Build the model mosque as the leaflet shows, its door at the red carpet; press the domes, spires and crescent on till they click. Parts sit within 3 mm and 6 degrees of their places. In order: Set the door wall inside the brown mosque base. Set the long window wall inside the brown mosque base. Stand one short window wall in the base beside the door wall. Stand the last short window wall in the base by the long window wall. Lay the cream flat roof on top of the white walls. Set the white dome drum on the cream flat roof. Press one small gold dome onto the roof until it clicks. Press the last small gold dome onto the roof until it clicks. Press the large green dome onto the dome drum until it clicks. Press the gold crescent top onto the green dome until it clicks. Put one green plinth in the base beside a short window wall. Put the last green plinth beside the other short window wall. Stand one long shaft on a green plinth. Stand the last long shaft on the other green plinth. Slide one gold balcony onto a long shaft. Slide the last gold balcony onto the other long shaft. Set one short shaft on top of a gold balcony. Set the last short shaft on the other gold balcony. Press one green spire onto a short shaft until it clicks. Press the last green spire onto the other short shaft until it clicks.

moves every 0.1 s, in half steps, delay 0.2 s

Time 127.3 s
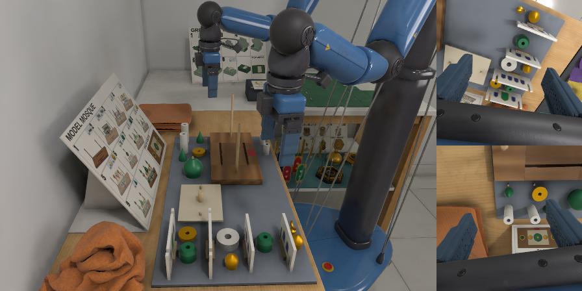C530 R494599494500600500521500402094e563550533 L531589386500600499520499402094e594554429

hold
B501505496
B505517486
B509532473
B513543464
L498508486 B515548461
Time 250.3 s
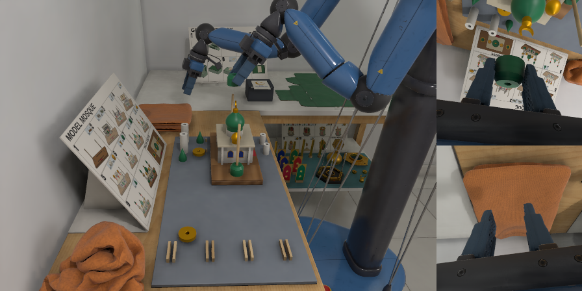C530 R470619546467594493521500402040e569568537 L513581477446583487522499402039e594574440

L507520568503494499500
L502546539502496501500
L499566515
L500558500
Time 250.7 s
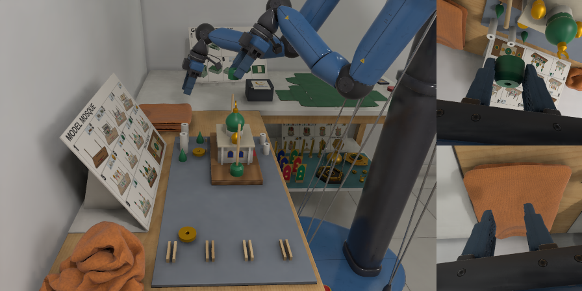C530 R470619546467594493521500402040e569568537 L514587495447583483530499404039e591572448

L501536496
L501516498
hold
hold
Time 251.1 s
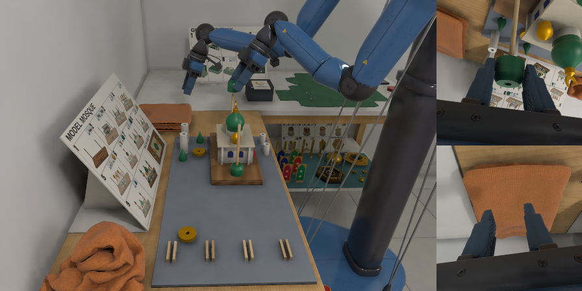C530 R470619546467594493521500402040e569568537 L514596495447583483529500404039e593573446

hold
L500506500
L500512500
L500516500
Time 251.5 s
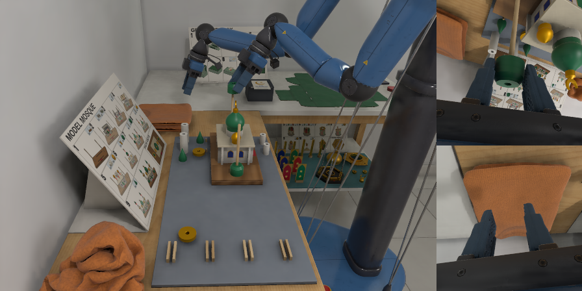C530 R470619546467594493521500402040e569568537 L514597495447583483529500404039e593573446

L500516500
L500510500
hold
hold
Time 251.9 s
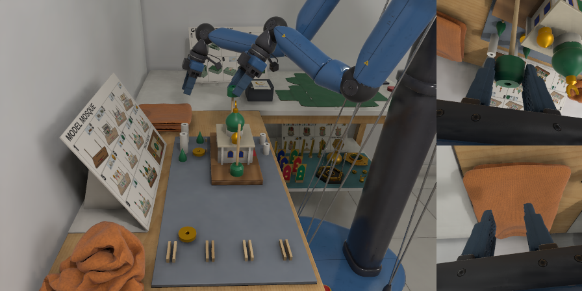C530 R470619546467594493521500402040e569568537 L514600495447583483529499404039e594573445

L500514500
L500532500
L500548500
L500558500
